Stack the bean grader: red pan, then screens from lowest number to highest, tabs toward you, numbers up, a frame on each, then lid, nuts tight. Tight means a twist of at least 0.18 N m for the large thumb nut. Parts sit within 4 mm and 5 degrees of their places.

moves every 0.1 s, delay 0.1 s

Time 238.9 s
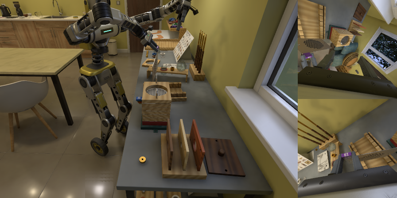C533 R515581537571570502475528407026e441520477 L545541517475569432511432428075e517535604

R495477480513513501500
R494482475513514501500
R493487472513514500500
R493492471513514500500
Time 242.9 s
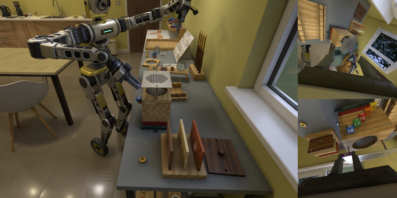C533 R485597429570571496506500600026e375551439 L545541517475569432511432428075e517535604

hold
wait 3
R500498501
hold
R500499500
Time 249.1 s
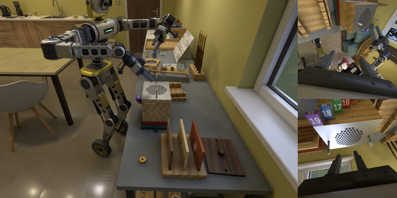C533 R504593446570571510486500599038e391552436 L507574515452568445485432429075e513552610

B500500557
B500500561
B500500564
L500500501 B500500568
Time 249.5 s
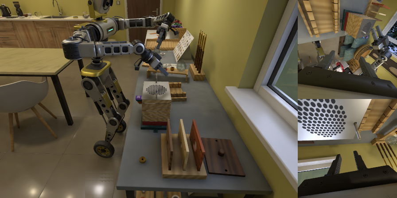C533 R524593465567571522469500595038e414551435 L514574534463568437497432427075e503553628

R500500501 B500500571
B500500574
B500500577
B500500579
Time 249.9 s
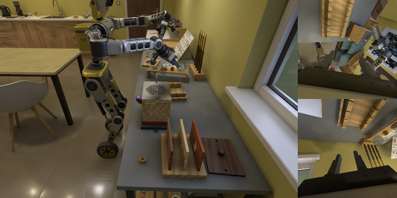C533 R543593494561571536449500586038e441551440 L519574559477568431513432428075e488553648

B500500581
B500500583
B500500585
B500500585
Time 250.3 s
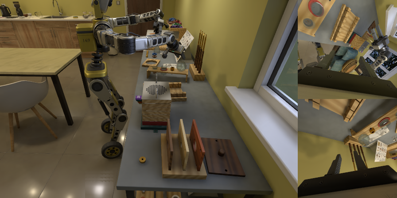C533 R556593530550571550429500571038e471551453 L517574587495568427531432434075e465553666

B500500586
R500500500 B500500586
B500500586
B500500586
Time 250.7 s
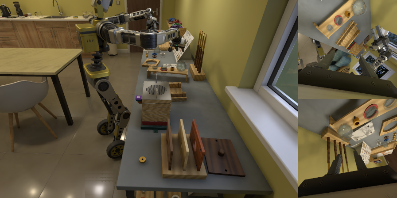C533 R561593571535571561413500550038e498551474 L508574615514568428547432444075e438553678

B500500586
B500500584
B500500583
B500500581
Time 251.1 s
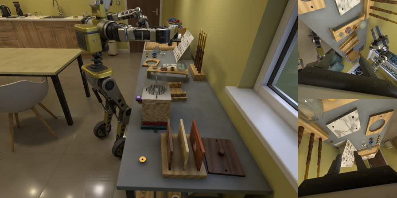C533 R554593610518571568404500526038e519551501 L492574640532568435560432458075e408553683

B500500579
B500500577
B500500574
B500500571
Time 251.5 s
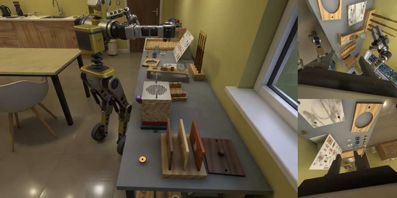C533 R539593645502571571400500503038e531551530 L472574659547568444568432473075e380553680

R500500499 B500500568
B500500565
B500500561
B500500557
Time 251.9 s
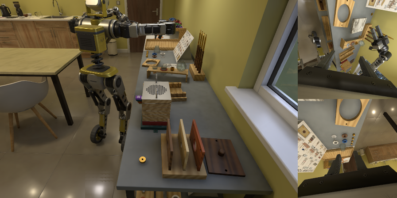C533 R521593670487571569402500482038e535552557 L452574670557568455572432487075e357553672

B500500553
B500500548
R501500500 L501500500 B500500543
B500500539
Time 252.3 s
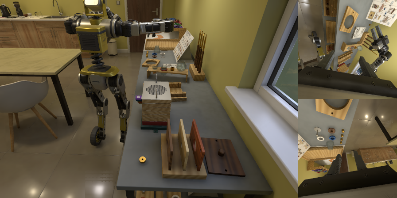C533 R503593687477571567405500467038e535552578 L435574677563568464573432499075e340553663

R501500499 B500500534
B500500529
B500500524
B500500518
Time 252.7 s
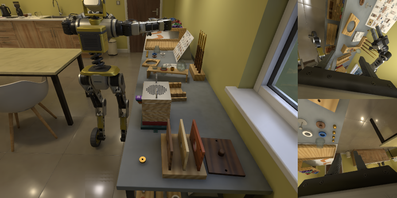C533 R491593696470571564409500458038e533552592 L424574679567568470573432506075e330553656

R501500500 L501500500 B500500513
B500500508
hold
hold
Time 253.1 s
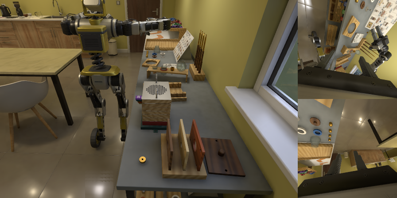C533 R487593699468571563411500455038e532552597 L420574680568568473573432508075e327552653

R502511493494504500500
R503522485487507500500
R504529483484509501500
R505531483484510500500
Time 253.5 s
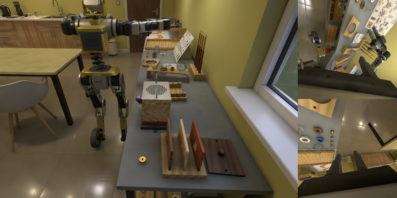C533 R488599695472578556408494462038e532552598 L420574680568568473573432508075e327552653

R505532484485510499500
R504532484485510499500
R504533484485510499500
R504532484485511498500
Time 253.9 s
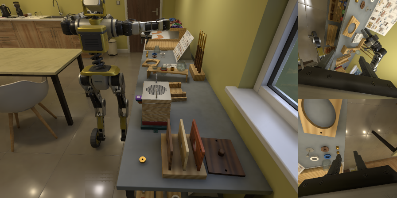C533 R490613688480589540403488479038e531553600 L420574680568568473573432508075e327552653

R504532485486511497500
R505532485486511497500e495502514
R504532485486511497500e493502515
R504531486487512496500e492505516
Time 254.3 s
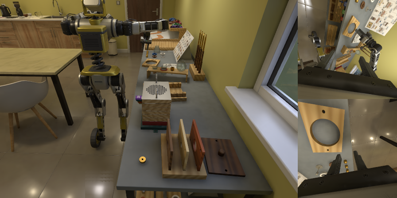C533 R491627681488597523401488498038e529555605 L420574680568569473573432508075e327553653

R504533486487512495500e491507517
R504532487487511495500e489509519
R502531491490509495500e489509518
R501529495493507496500
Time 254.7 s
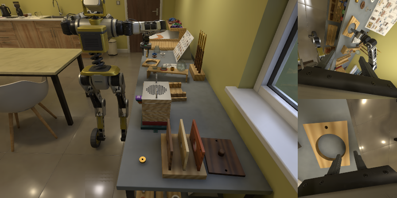C533 R493641675497600505401496516038e525557613 L420574680568569473573432508075e327552653

R501517498496504498500
hold
R500500500
hold
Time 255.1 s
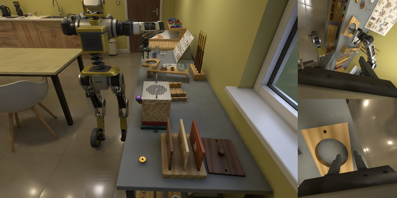C533 R493648674500600500402500521038e523560617 L420574680568568473573432508075e327553653

hold
hold
R498510504500505500500
R496520508500509500500
R497523506500506500500
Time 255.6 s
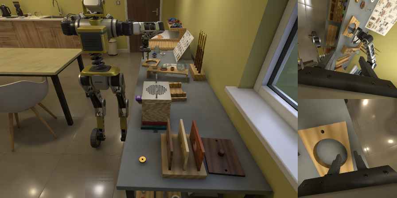C533 R493651675500600500403500526038e522561618 L420574679568568473573432508075e327553653

R498520503
R500515500
R500511499
hold
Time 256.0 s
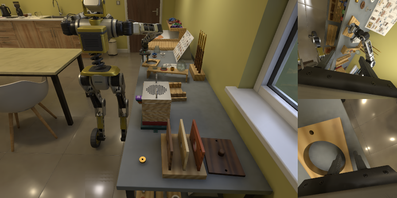C533 R492658677500600500404500529038e519565621 L420574680568568473573432508075e327553653

R500502500
hold
R500500500500501500462
hold
R500500500500500500500
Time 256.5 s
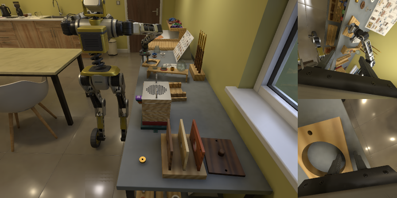C533 R492659676500600500405500530033e518566621 L420574680568568473573432508075e327553653

hold
hold
hold
R500491500
R500482500
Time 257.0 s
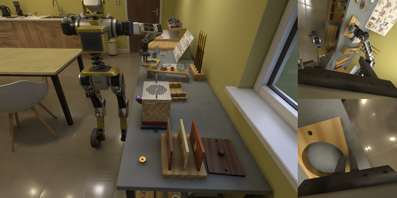C533 R492659676500600500405500530013e518566621 L420574680568568473573432508075e327553653

R500475500
R500476500
R500485500
R500494500
